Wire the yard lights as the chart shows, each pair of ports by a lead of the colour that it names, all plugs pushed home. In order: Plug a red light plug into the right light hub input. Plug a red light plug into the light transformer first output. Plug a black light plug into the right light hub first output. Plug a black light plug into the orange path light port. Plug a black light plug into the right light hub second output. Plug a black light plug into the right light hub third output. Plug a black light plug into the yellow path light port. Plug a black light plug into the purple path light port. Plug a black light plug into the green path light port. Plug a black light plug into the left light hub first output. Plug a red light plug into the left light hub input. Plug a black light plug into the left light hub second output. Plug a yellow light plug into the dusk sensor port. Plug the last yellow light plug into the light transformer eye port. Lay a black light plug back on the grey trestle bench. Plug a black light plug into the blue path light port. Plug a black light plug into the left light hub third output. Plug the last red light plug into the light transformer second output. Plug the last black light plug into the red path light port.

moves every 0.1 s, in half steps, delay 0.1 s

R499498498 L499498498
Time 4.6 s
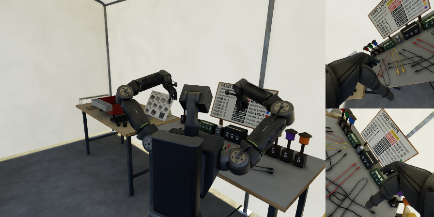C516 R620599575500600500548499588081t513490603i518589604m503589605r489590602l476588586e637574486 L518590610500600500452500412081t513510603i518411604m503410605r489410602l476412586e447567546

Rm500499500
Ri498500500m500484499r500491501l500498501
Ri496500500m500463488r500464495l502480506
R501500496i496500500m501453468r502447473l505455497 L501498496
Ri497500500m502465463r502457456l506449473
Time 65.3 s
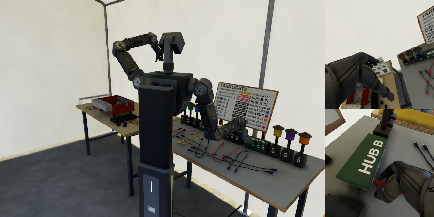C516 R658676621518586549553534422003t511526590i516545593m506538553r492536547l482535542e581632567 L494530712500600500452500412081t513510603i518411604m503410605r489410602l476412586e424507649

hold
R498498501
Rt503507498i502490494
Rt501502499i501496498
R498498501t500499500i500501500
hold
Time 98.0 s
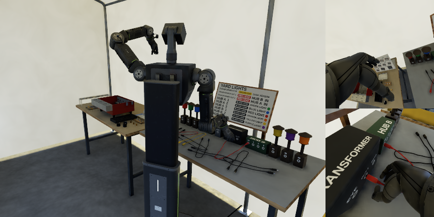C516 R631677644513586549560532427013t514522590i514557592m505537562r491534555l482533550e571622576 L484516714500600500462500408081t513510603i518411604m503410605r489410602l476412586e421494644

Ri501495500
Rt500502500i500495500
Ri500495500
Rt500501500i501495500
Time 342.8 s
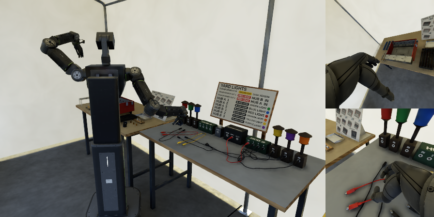C516 R526664691442580518558524578015t515520591i514559591m505536563r492534555l482533550e480607623 L313525764500600500506500400081t513510603i518411604m503410605r489410602l476412586e287502673

R500500500505528494500
R500500500505534494500
R500502500506536494500
R500502500506538494500
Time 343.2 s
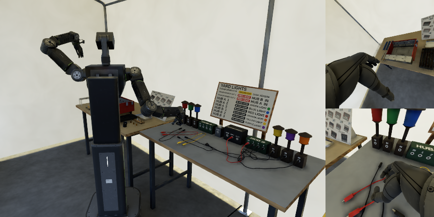C516 R526664692449581530572520567015t515520591i514559591m505536563r492534555l482533550e473609621 L313525764500600500506500400081t513510603i518411604m503410605r489410602l476412586e287502673

R501502504504538492500
R502502506504538492500
R502500508504538492500
R502500508504538492500
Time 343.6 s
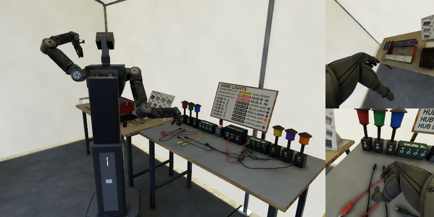C516 R527665693460582541584516551015t515520591i514559591m505536563r492534555l482533550e467611621 L313525764500600500506500400081t513510603i518411604m503410605r489410602l476412586e287502673

R501500510502538493500
R501502510502538493500
R502504512503538495500e453524523
R502504512503538495500e459522521
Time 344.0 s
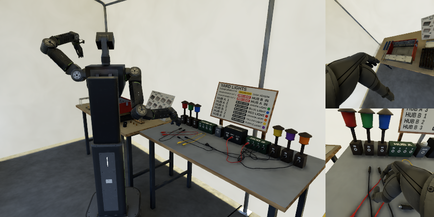C516 R528665695474582550595511530015t515520591i514559591m505536563r492534555l482533550e458615623 L313525764500600500506500400081t513510603i518411604m503410605r489410602l476412586e287502673

R502504514501538496500e461520523
R504504513500538494500e461522529
R504506513500538494500e460524538
R503508516500538494500e458528547
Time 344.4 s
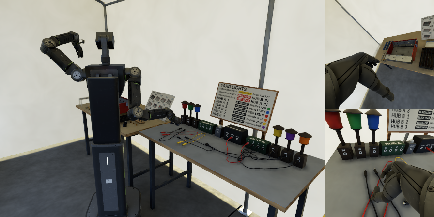C516 R529666697489583555599508508015t515520591i514559591m505536563r492534555l482533550e451618627 L313525764500600500506500400081t513510603i518411604m503410605r489410602l476412586e287502673

R504510520501538496500e460530553
R505512522499540496500e464530560
R505512523499540496500e466528565
R504514526498538494500e468526571
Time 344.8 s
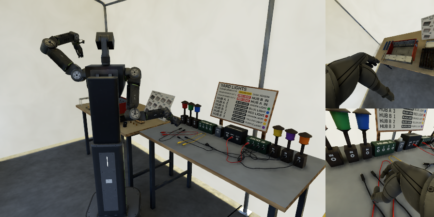C516 R530668701504583556599506485015t515520591i514559591m505536563r492534555l482533550e444623635 L313525764500600500506500400081t513510603i518411604m503410605r489410602l476412586e287502673

R505516528498538494500e469524575
R503518530499538496500e474522575
R504520532499540496500e480520577
R504520532497540497500e486516576
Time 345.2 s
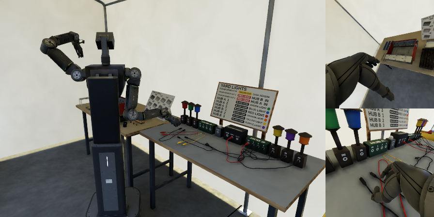C516 R531670706519583553593503462015t515520591i514559591m505536563r492534555l482533550e439627648 L313525764500600500506500400081t513510603i518411604m503410605r489410602l476412586e287502673

R505524534497538497500e492514576
R507524536497538497500e500510573
R507522536497534497500e509508562
R508516531499530498500e517506547
